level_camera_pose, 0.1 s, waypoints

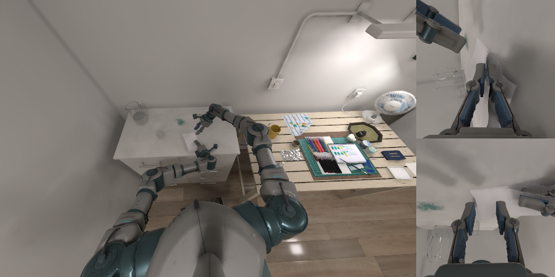R -79 807 568, -57 81 -15, 27 1 -96, 32. L -83 842 489, -44 35 83, 17 94 -31, 2. Base. Head -15 58. Camera 1699, 0 85 53, 100 0 0
R480702392443581485527501404032 L479710372456535583517594469002 B500500500 E500500

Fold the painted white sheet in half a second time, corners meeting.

R480700391443580484528501404039 L479711372456535583517594469000 E501500
